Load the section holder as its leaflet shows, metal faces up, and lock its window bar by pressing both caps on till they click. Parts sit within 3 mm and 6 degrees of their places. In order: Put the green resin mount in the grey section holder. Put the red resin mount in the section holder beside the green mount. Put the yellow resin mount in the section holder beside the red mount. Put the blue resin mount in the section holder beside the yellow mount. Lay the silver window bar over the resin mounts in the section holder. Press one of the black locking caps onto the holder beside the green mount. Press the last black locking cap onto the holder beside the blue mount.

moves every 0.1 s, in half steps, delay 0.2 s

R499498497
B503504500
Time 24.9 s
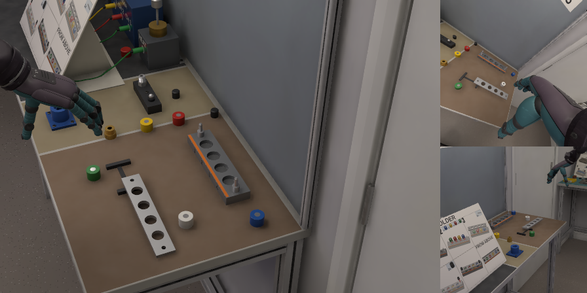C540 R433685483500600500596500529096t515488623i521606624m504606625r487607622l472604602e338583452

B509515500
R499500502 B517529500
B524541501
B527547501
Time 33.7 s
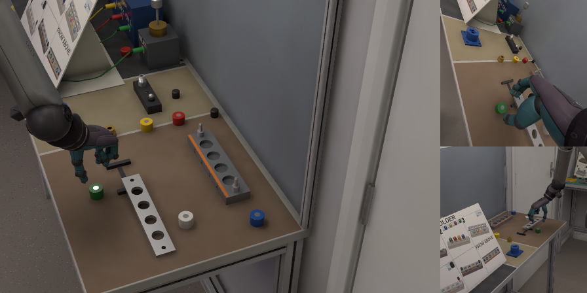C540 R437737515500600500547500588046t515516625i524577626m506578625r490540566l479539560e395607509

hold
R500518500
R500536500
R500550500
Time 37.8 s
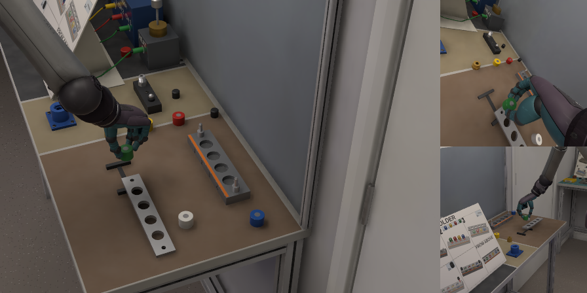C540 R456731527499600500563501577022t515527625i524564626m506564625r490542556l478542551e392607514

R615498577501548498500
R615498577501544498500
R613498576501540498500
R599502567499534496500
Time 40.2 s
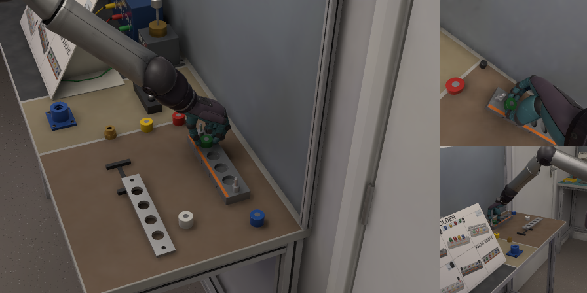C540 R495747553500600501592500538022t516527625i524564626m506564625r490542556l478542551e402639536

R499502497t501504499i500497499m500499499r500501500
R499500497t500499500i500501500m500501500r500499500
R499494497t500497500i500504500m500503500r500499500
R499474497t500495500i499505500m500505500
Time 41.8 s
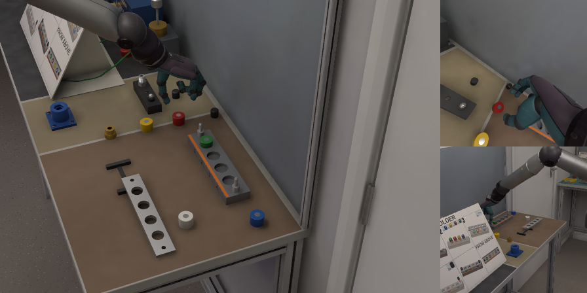C540 R479736578500600501592500539047t515516624i524578625m506578625r490540566l479540559e381636551

hold
hold
hold
R501518496
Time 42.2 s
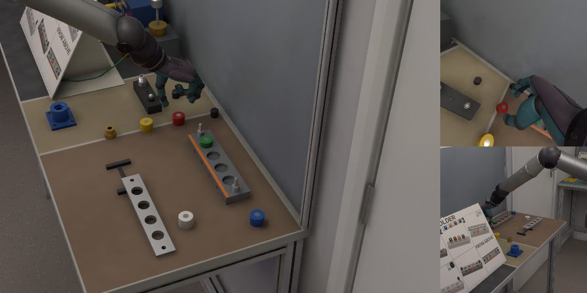C540 R478739580500600501592500539047t515516624i524578625m506578625r490540566l479540559e381638552

R502536494
R502550494
R500552494
R500544494
R499534496
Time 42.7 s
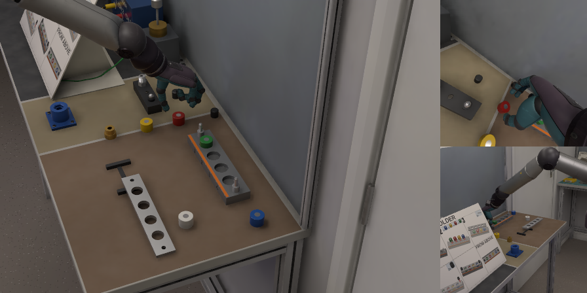C540 R478743579500600501592500539047t515516624i524578625m506578625r490540566l479540559e383640552

R499520497
hold
hold
hold
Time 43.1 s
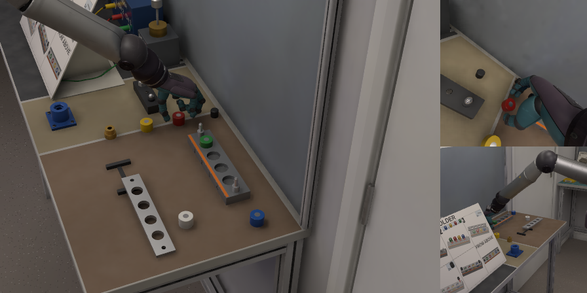C540 R478749579500600501592500539047t515516624i524578625m506578625r490540566l479540559e385643552

Rt500505500i500495500m500495500
hold
Ri500495500m500495500
Rt500504500i500495500m500495500
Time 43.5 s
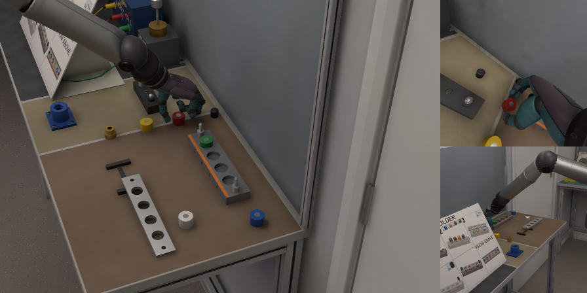C540 R478750579500600501592500539043t515518624i524576625m506576625r490540566l479540559e385644552

Ri500495500m500495500
Rt500503500i500495500m500495500
Rt500504500i500495500m500495500
Ri500495500m500495500
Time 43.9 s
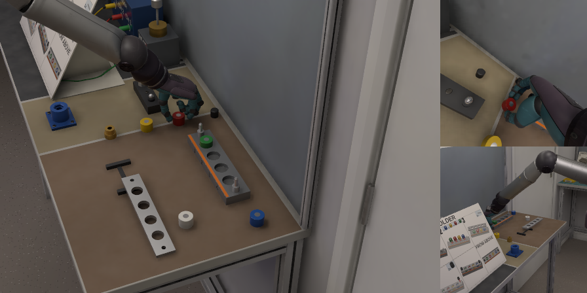C540 R478750579500600501592500539032t515522624i524569625m506569625r490540566l479540559e385644552

Rt500504500i500495500m500495500
Rt500499500i500499500m500495500
R499496497t500503499i500498499m500499499
R497480497t500509498i499496498m500498498r500500498l500500499
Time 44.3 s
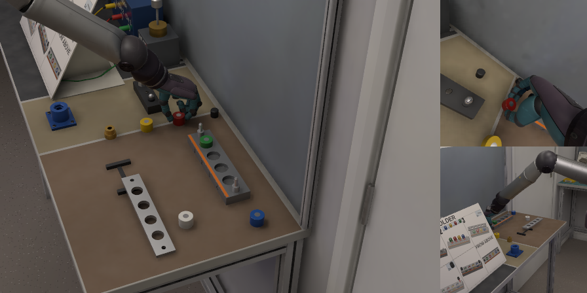C540 R479750579500600501592500539025t515524625i524565626m506564626r490540566l479540559e385644552

R498460495t501515497i499494499m500496498r500500497l500500497
R497440497t501511498i499496499m500496499
R497432497i499495499r500500497
R497448497i499494498r500500497l501501498
R499468497l501501498
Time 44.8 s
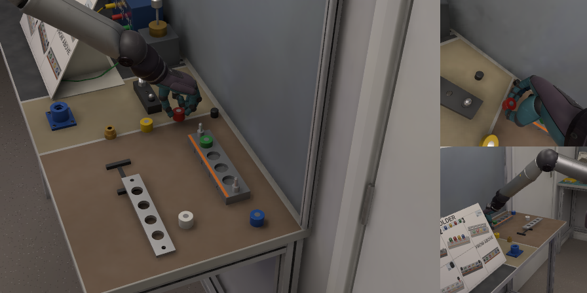C540 R478745579500600501592500539023t515526624i524565626m507564625r490540564l479540557e384641552

Rm499495498r500500497l500501498e498496499
Rt501510498l500500498
Rr500501497l500500498
Rt501511497l500501498
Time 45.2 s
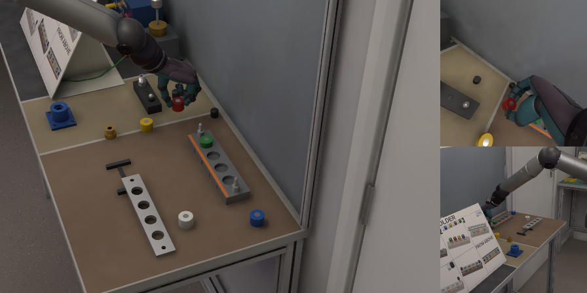C540 R478739579500600501592500539023t515526624i524565625m506564625r490540561l479541555e381638552

Ri499494498r500501498l500501498
R499486497t501512497r499501498
R497464497i499493498m500495498
R498450480r499501499
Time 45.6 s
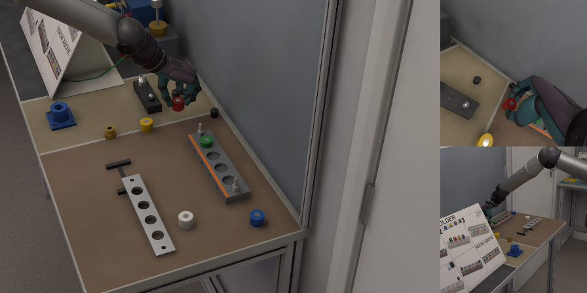C540 R478739579500600501592500539023t515526624i523565625m506564625r490541558l478541552e381638552

R503452448r500502499
R510468412t501513497e526444452
R518482383e547440432
R530492373m500494498e561452424
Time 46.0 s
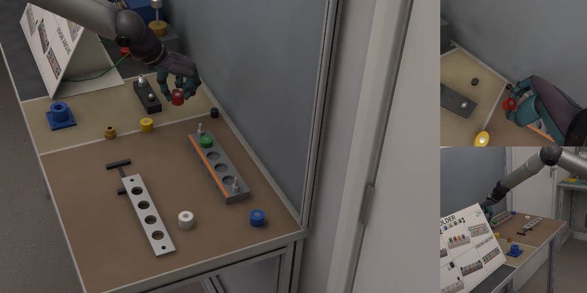C540 R478733577500600501592500539023t515526624i523565625m506563625r490542556l478542551e380634551

R549498373e568472427
R569500384e571500438
R587498399e573524449
R586504418e567538460
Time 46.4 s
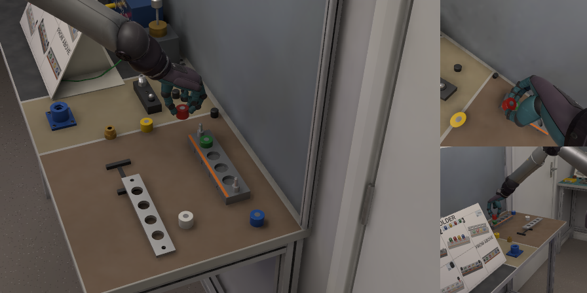C540 R482731561500600501592500539023t515526624i523565625m506563625r490543556l478542551e388625540

R574512439e557542469
R550516460
R527512478
hold
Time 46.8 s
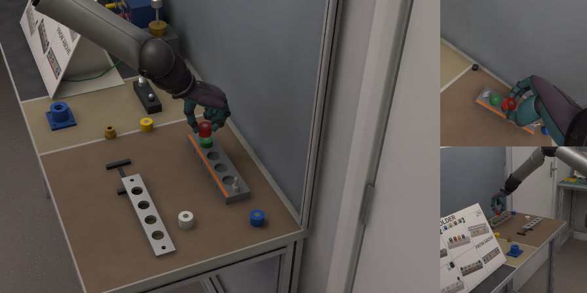C540 R496732544500600501592500539023t515526624i523565625m506563625r490543556l478542551e399630532

hold
hold
hold
R499516497
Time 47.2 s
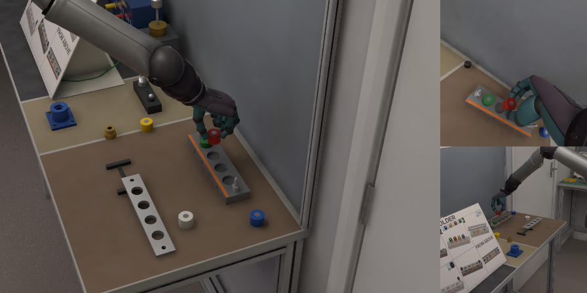C540 R500734542500600501592500539023t515526624i523565625m506563625r490543556l478542551e402632531

R497534497
R497550497
R499554497
R496546499t500513497
R498536499
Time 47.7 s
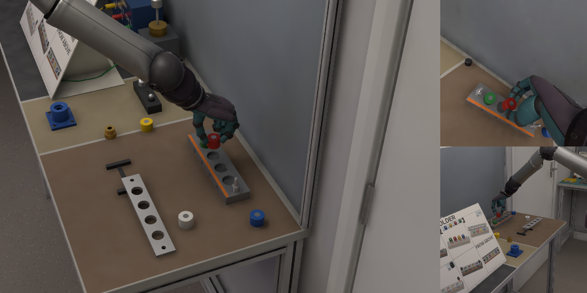C540 R500738542500600501592500539023t515526624i523565625m506563625r490543556l478542551e403634530

R496526499
R498522499
R499514497
hold
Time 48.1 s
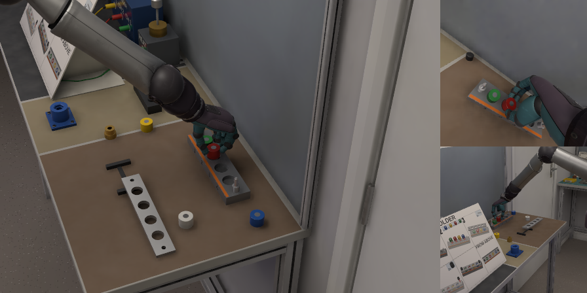C540 R499744542500600501592500539023t515526624i523565625m506563625r490543556l478542551e406638530

hold
hold
hold
R499500497t500507499i500496499m500497499
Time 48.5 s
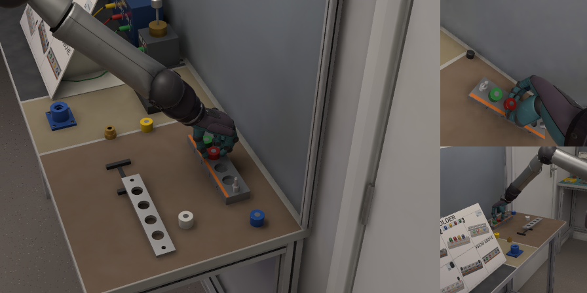C540 R499747542500600501592500539023t515526624i523565625m506563625r490543556l478542551e406639530

R497502497t501500500i500499500m500499500
R498500499t500498500i500502500m500502500
R496494499t500496500i500505500m500504500
R496476499t500490500i500512500m500513500r500499502l500499501
R496450501i500511500m500514500r500497503l500498504
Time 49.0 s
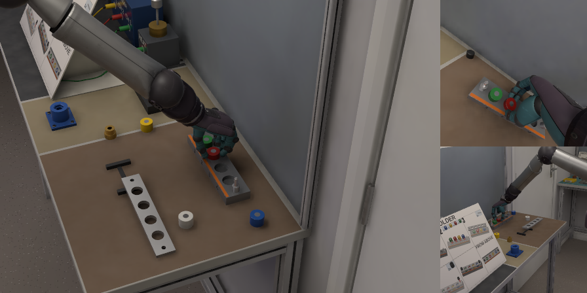C540 R499747542500600501592500539025t515525624i524566625m506564625r490543556l478542551e407639530

R484424509t500494500m500510500r500499505l500499503
R467412522t500499500m500503500r500499503l501499505
R438428544r500501505e437438529
R412454562r500499505l501499504e429442532
